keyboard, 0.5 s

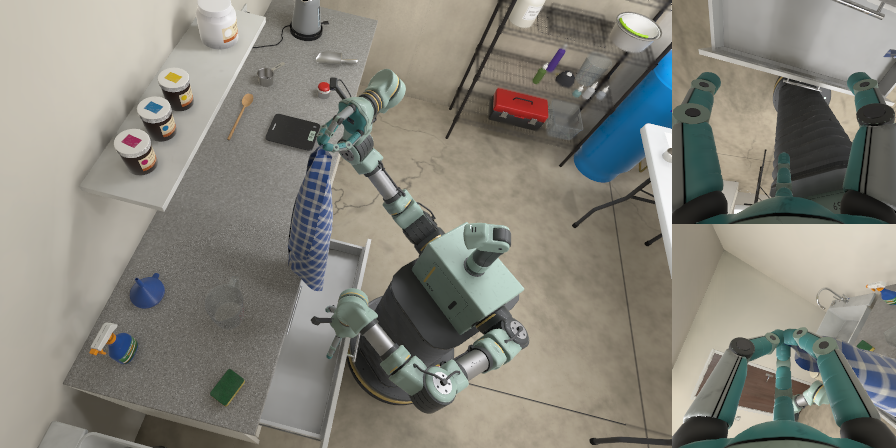R 51 714 633, -64 2 -77, 2 100 2, 0, tips 0 -6 147, 6 2 146, -9 4 147. L 153 1268 355, 0 100 0, -53 0 85, 142, tips 0 82 147, 71 -41 147, -71 -41 147. Camera 2348, 9 86 50, 99 -10 0

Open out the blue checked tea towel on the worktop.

R> d11 r16 s8 k1 q3 j1 z40
